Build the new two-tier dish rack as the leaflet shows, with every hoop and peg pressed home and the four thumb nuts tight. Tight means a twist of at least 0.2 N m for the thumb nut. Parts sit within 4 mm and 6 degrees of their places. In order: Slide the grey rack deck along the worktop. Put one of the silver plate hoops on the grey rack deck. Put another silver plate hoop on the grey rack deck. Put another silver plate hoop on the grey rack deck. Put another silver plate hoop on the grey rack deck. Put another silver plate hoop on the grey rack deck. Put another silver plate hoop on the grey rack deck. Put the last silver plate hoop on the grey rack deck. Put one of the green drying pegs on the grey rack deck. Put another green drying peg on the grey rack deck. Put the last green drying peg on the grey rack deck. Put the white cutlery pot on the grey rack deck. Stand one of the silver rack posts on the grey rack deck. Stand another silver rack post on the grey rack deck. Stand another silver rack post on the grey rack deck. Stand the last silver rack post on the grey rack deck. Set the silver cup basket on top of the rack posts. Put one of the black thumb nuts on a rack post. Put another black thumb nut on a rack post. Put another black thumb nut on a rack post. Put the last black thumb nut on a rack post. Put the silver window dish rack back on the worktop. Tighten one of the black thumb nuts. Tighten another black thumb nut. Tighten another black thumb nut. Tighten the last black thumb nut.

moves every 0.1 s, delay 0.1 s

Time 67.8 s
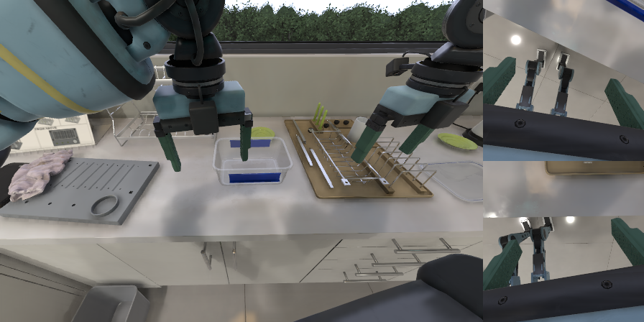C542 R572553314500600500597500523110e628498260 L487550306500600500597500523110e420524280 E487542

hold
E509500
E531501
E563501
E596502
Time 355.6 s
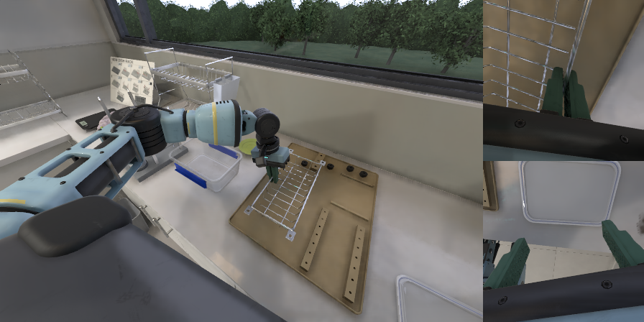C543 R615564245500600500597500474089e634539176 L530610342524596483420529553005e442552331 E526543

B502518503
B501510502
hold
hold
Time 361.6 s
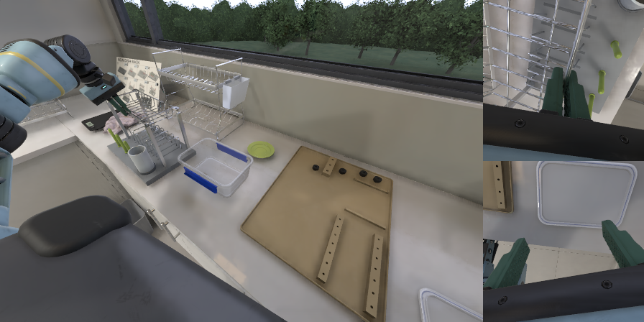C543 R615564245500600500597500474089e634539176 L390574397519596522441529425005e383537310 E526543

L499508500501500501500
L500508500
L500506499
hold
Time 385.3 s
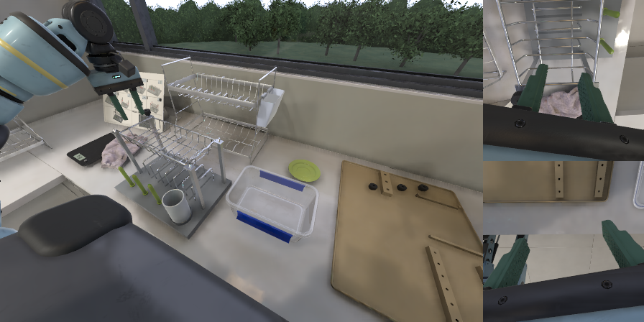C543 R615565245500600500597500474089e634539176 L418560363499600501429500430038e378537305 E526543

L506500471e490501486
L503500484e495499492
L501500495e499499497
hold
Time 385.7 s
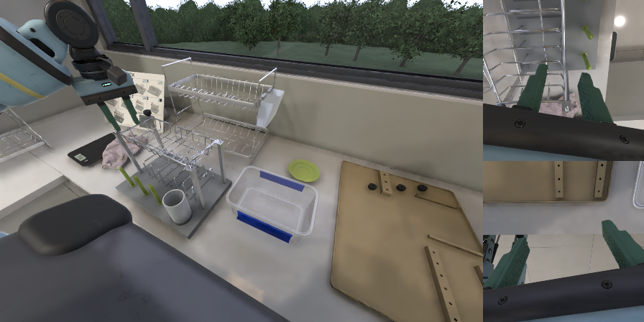C543 R615566245500600500597500474089e634540176 L420560350499600501429500430038e374539300 E526543

hold
hold
B500497496
B501491488
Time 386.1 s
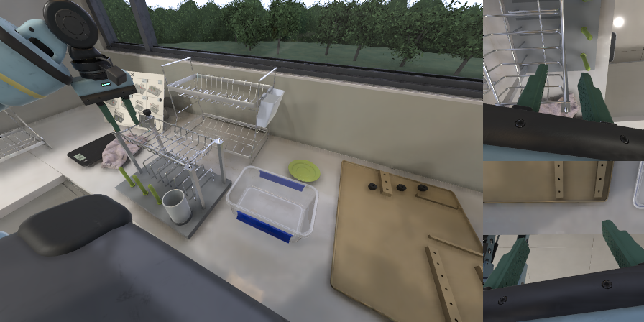C543 R615566245500600500597500474089e634540176 L420560350500600500429500430038e373539300 E526543

B502484477
B503477468
L503499499 B503472462
B503469458
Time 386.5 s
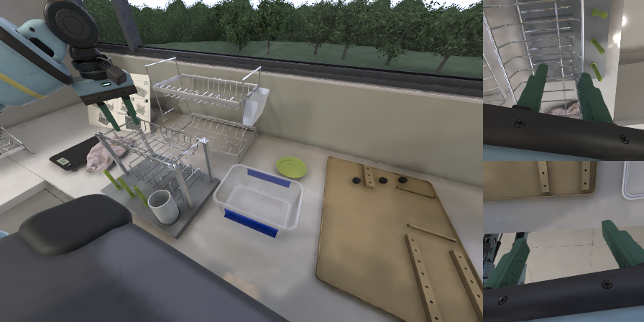C543 R615565245500600500597500474089e634539176 L421560350500600500429500430038e374539299 E527543

B503468455
B503468455
B503470458
B503474463
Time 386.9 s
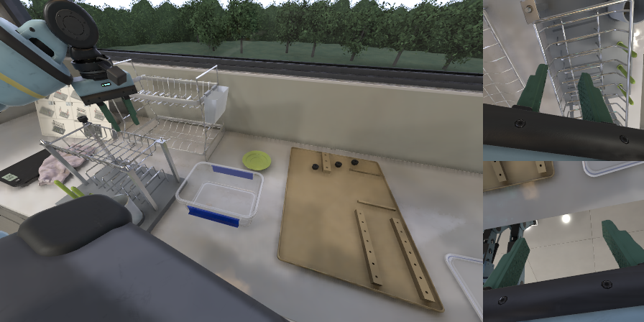C543 R615566245500600500597500474089e634540176 L420560350500600500429499430038e373539300 E526543

B503479470
B502485479
B501492489
B501497494
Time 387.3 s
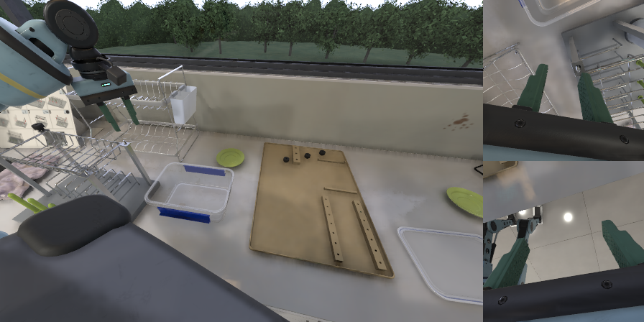C543 R615566245500600500597500474089e633540176 L420560350499600500429499430038e373539300 E526543

B503494489
B506486478
B510478467
B512472459
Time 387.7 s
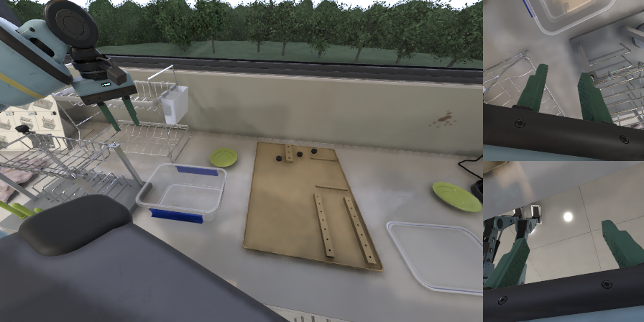C543 R615565245500600500597500474089e635539176 L421560350500600500429500430038e375539299 E527543

B513469453
B513468451
B513469452
B512471456
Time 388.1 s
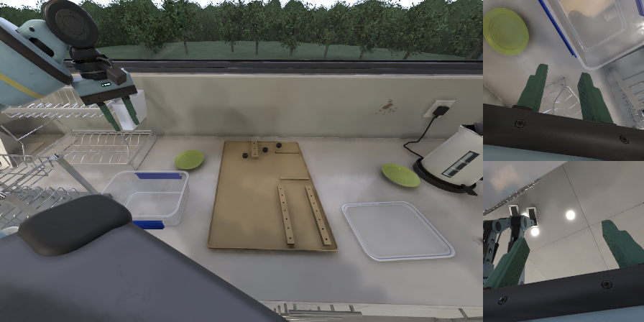C543 R615566245500600500597500474089e634540176 L421560350500600500429499430038e373539299 E526543

B510476463
B508482473
B505490484
B502496492
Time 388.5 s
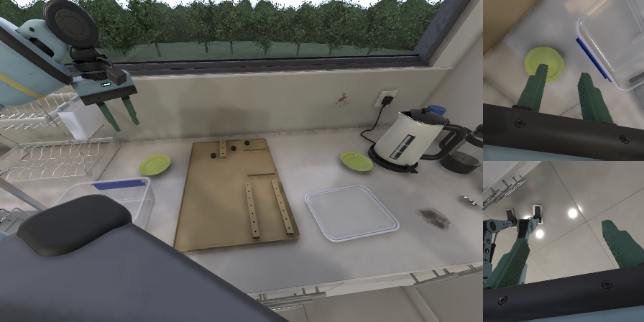C543 R615566245499600500597501474089e633540176 L420560350499600500429499430038e373539300 E526543

B505495489
B511487476
B518478462
B523472451
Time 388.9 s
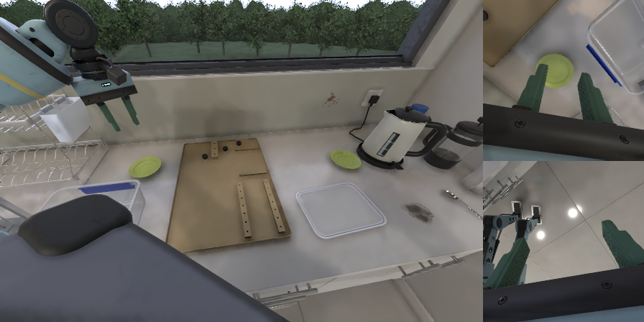C543 R615565245500600500597500474089e636540176 L421560350500600500429500430038e375539300 E527543

B526469445
B526469444
B523471449
B519476457
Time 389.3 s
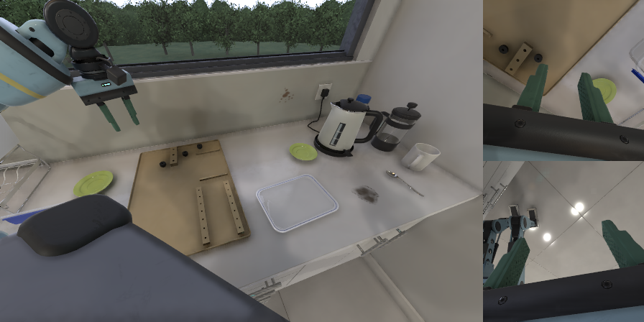C543 R615566245500600500597500474089e634539176 L420560350500600500429499430038e373539299 E526543

B514483469
B507492484
hold
hold
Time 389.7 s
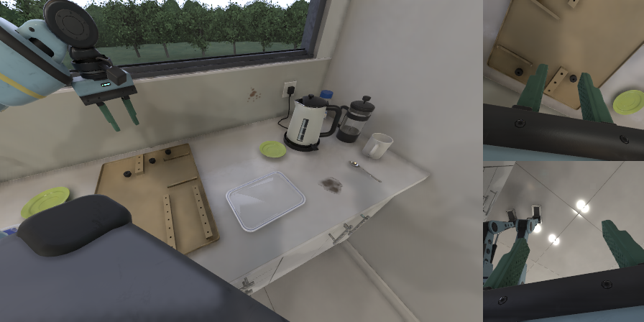C543 R615566245499600500597501474089e633539176 L420560350499600500429499430038e372539299 E526543

hold
hold
hold
hold
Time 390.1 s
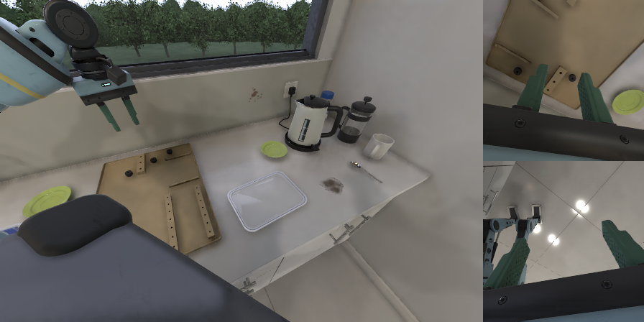C543 R615566245500600500597500474089e634540176 L420560350500600500429500430038e374539300 E526543

hold
hold
hold
L500502502
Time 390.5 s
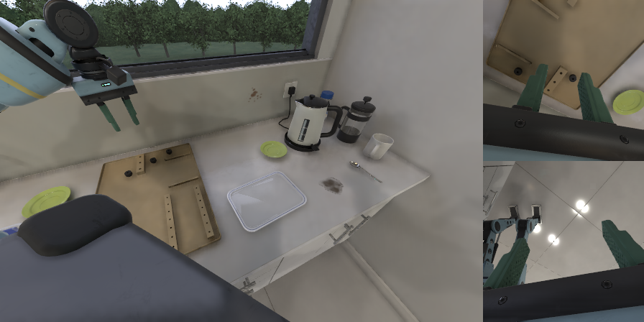C543 R615565245500600500597500474089e634540176 L421560350500600500429500430038e374539300 E526543

L498511510
L496521520500499500500
L495531531500498500500
L495539539500498500500
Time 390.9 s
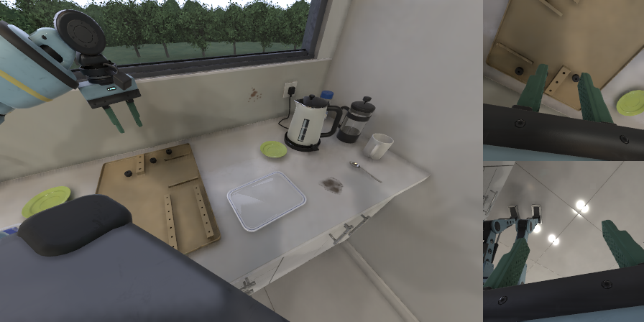C543 R615566245500600500597500474089e634540176 L420565355500600500429500429038e374539301 E526543

L493543541501497500500
L491545541501497500500
L491544542501498500500
L492543543501498500500
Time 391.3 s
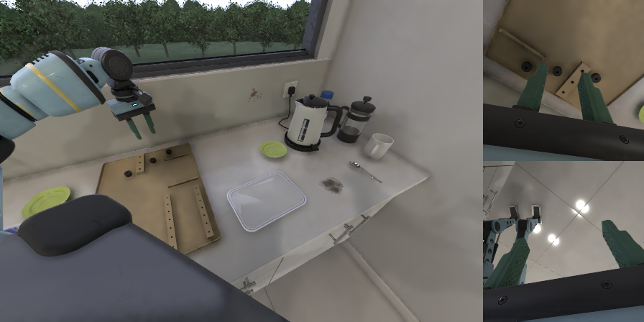C543 R615566245500600500597500474089e634540176 L417583372500600499432499427038e379541307 E526543

L493542544501498500500e528505524
L494540542501498500500
L495531534501498500500
L496524524
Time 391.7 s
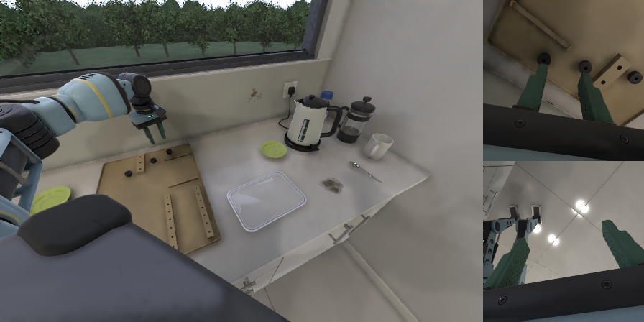C543 R615566245500600500597500474089e634540176 L414602391500600499434500425038e392545318 E526543

L498512513
L500504505501499501500
L500499501
L500499500501500500500
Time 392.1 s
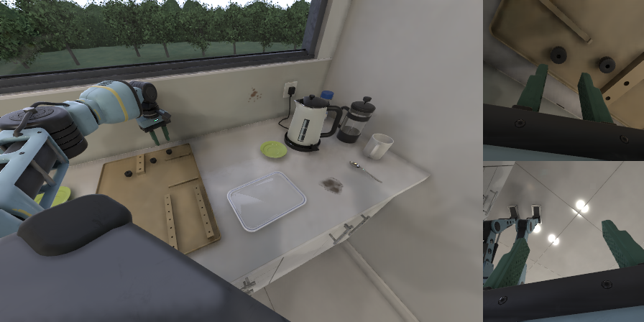C543 R615566245500600500597500474089e634540176 L413608398500600499436499424038e400548322 E526543

hold
hold
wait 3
L499500500
hold
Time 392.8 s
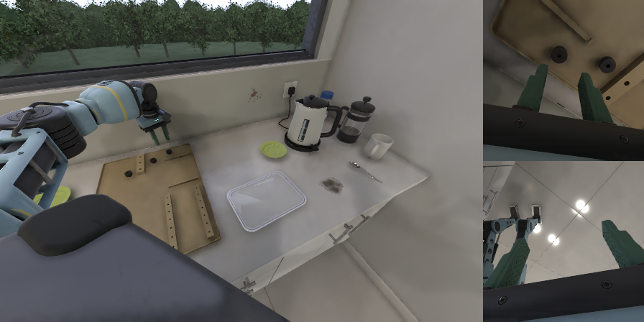C543 R615566245500600500597500474089e634540176 L413608398500600500436500424038e399548322 E526543

hold
hold
Re501506503 L503512501e501509502
L505524502
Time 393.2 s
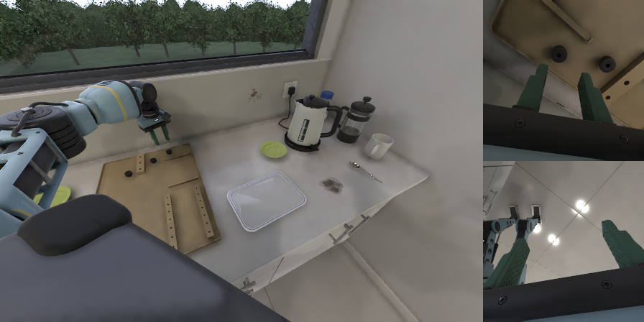C543 R615566245500600500597500474089e634539176 L412608398500600500436500423038e399547322 E526543

L505529502
L504525503
L503525501
L501520500
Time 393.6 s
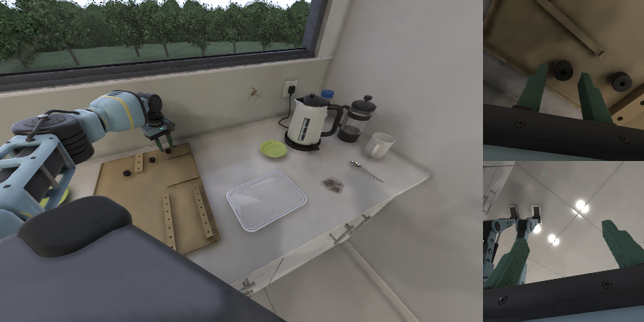C543 R614564245500600500597500474089e634539176 L414619398500600500436500424038e401552323 E526543

L500511500
L500503500
hold
L500500500500500500462
hold
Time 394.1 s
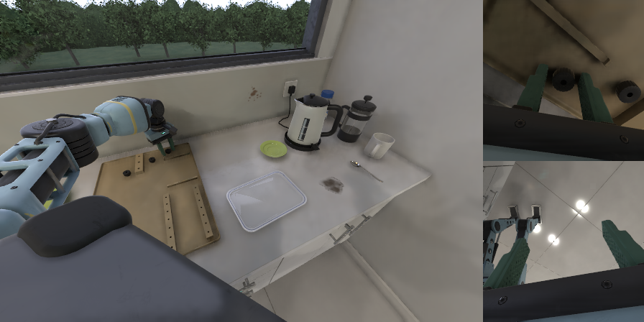C543 R614564245500600500597500474089e634539176 L414623398500600500436500424038e402554323 E526543

hold
hold
hold
hold
L500489500
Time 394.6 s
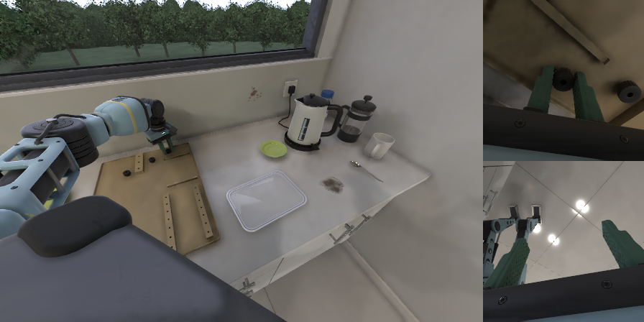C543 R614564245500600500597500474089e634539176 L414623398500600500436500424025e402554323 E526543

L500477498
L501466492
L502459485
L503453475e471480483
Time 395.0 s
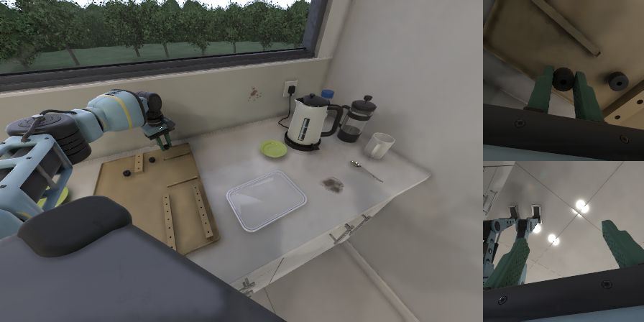C543 R614564245500600500597500474089e634539176 L414614396500600500436500424025e398551321 E526543

L504451467e469481479
L505450463e472485478
L506448463
L506449464
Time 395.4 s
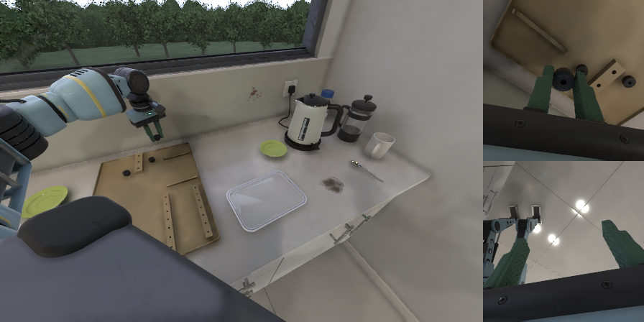C543 R614564244500600500597500474089e634539176 L416592383500600501436501424025e385542312 E526543

L506450464
L506451463
L506454465
L505463472
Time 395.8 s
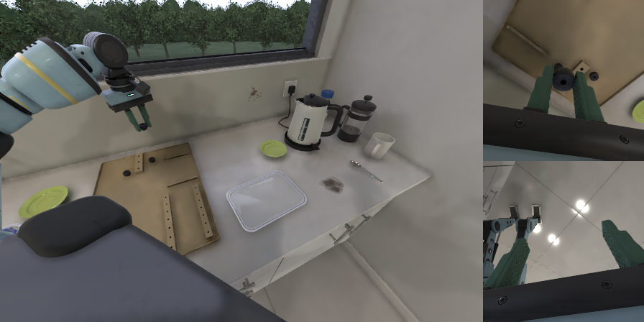C543 R614564244500600500597500474089e634539176 L419570367500600501436501423025e378539305 E526543

L503473480
L502486490e500494498
L501496497
hold
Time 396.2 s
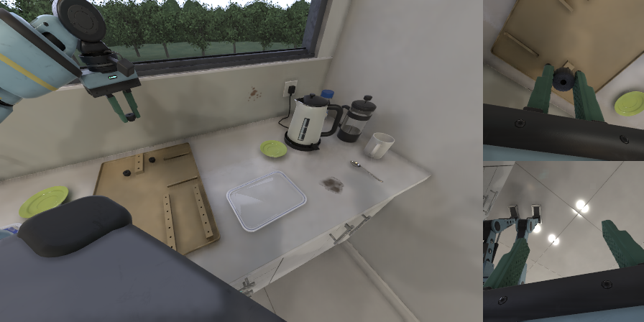C543 R615564245500600500597500474089e634539176 L420558358500600501436500423025e377537304 E526543

hold
B500500501
B498503508
B494508520
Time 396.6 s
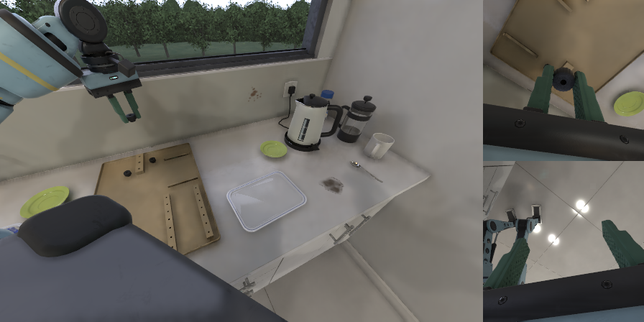C543 R615565245500600500597500474089e634540176 L420559358500600500436500424025e377537304 E526543

B489514535
B486519548
B483523558
B480525566
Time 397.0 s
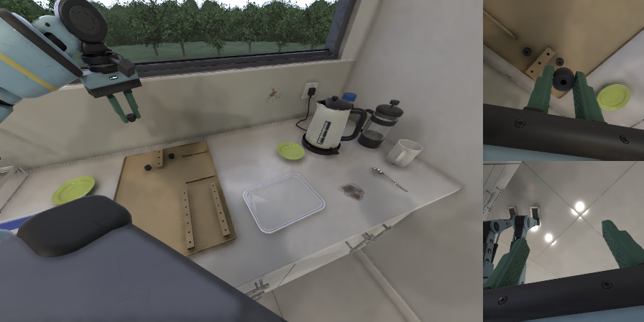C543 R615565245500600500597500474089e634540176 L420559358500600500436500423025e377537304 E526543

B478526570
B478527571
B479526569
B481524563
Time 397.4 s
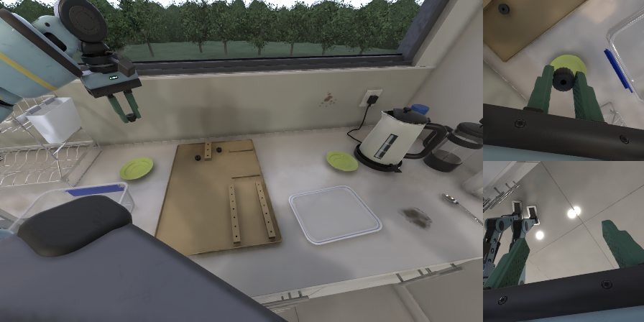C543 R615565245500600500597500474089e634540176 L420559358500600500436500424025e377537304 E526543

B484521555
B487517545
B491512532
B495506517
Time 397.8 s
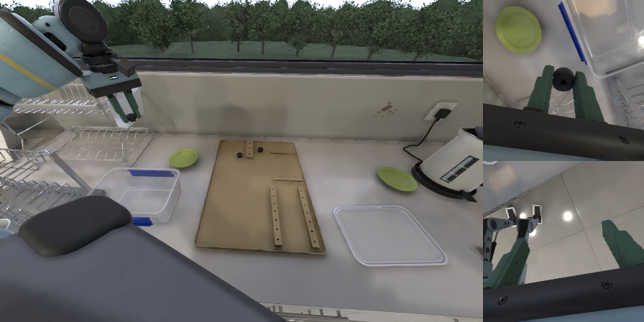C543 R615565245500600500597500474089e634540176 L420559358500600500436500424025e378537304 E527543

B498503508
B500505511
B499512524
B498519539
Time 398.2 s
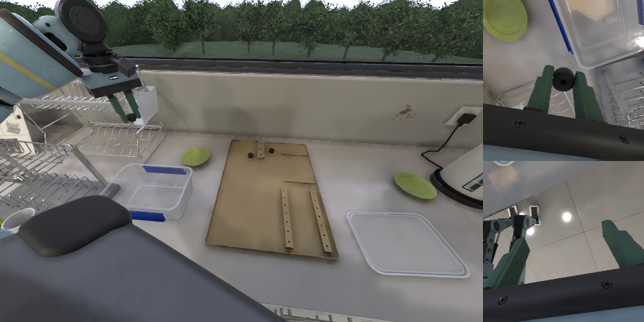C543 R614565245500600500597500474089e633540177 L420558358500600500435500424025e376537304 E526543

B497525550
B496529559
B495532565
B495533569
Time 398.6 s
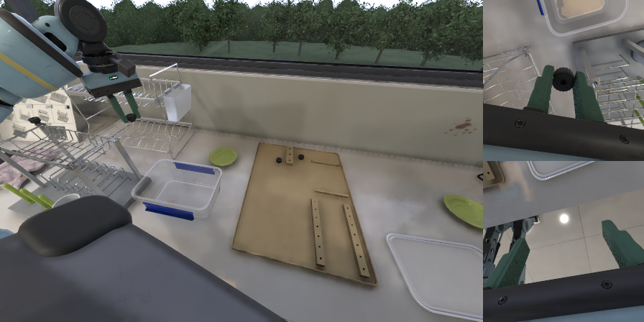C543 R615565245500600500597500474089e634540176 L420559358500600500436500424025e377537304 E526543

B495533569
B495531567
B495529561
B496525553
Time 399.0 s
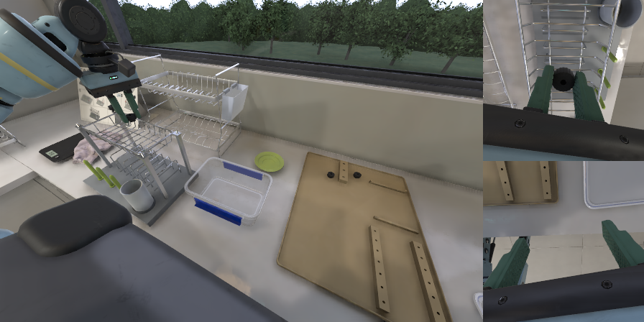C543 R615565245500600500597500474089e634539176 L420559358500600500436500424025e377537303 E526543

B497520542
B499514530
B500508517
hold
